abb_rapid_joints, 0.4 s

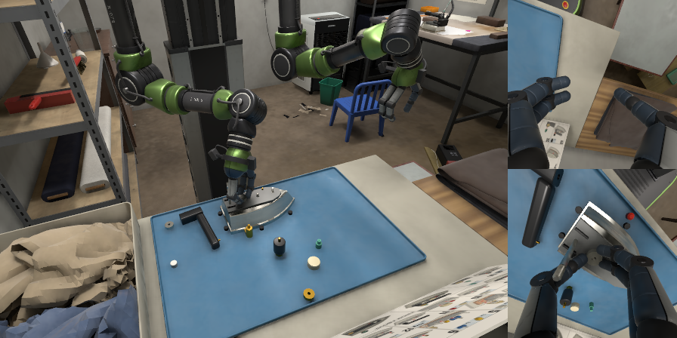R joints -41 -8 102 -40 -91 -95, 380 -52 879, 1 0 -100, -70 71 0, 13, tips 0 -15 144, 12 14 145, -12 16 146. L joints 23 -3 121 -41 -105 -117, 380 421 1018, 0 0 -100, -20 98 0, 60, tips 0 39 137, 12 -38 138, -12 -38 138. Torso joints 749. Base. Camera 975 -219 1419, -76 26 -59, 36 93 -4
T_ROB_R: MoveAbsJ [-41.4,-7.7,102.1,-40.1,-91.1,-94.8], vmax, fine, tool0;
T_ROB_R: g_MoveTo 13.1;
T_ROB_R: Set_thumb [0.0,-15.1,143.6];
T_ROB_R: Set_index [11.5,14.3,145.4];
T_ROB_R: Set_middle [-11.5,15.8,145.6];
T_ROB_L: MoveAbsJ [22.8,-2.8,120.9,-40.6,-104.5,-116.5], vmax, fine, tool0;
T_ROB_L: g_MoveTo 59.8;
T_ROB_L: Set_thumb [0.0,39.1,136.7];
T_ROB_L: Set_index [11.5,-37.9,138.0];
T_ROB_L: Set_middle [-11.5,-37.9,138.0];
Set_torso [749.0];
Set_base [0.0,0.0,0.0];

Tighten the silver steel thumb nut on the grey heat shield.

T_ROB_R: MoveAbsJ [-41.5,-7.7,102.0,-40.1,-91.1,-94.7], vmax, fine, tool0;
T_ROB_R: g_MoveTo 20.7;
T_ROB_R: Set_thumb [0.0,-19.1,144.0];
T_ROB_R: Set_index [11.5,19.1,145.6];
T_ROB_R: Set_middle [-11.5,19.1,146.0];
T_ROB_L: g_MoveTo 59.6;
T_ROB_L: Set_thumb [0.0,39.2,136.8];
T_ROB_L: Set_index [11.5,-37.3,137.6];
T_ROB_L: Set_middle [-11.5,-37.3,137.7];
